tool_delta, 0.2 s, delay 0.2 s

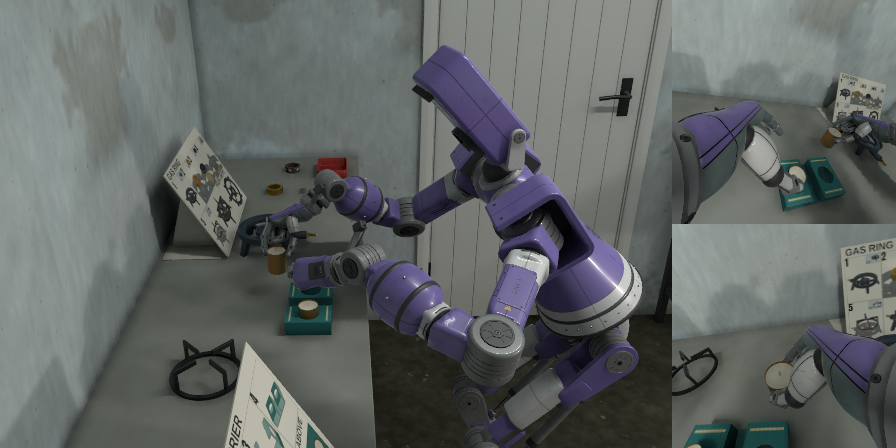R -176 820 1487, -20 75 -64, -96 -1 29, 27, tips 15 17 124, 16 73 125, 6 45 63, -10 43 56. L -73 751 1255, -1 65 76, 100 0 2, 52, tips 15 -1 124, 15 -92 126, 6 -43 74, -10 -41 66. Base. Camera 946, -1 45 89, 100 3 0

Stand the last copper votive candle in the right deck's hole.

R504414517521501478485t501518497i502484496m500500500r500500500 L500500500500500500501t500500500i500500500m500500500r500500500 B500500500
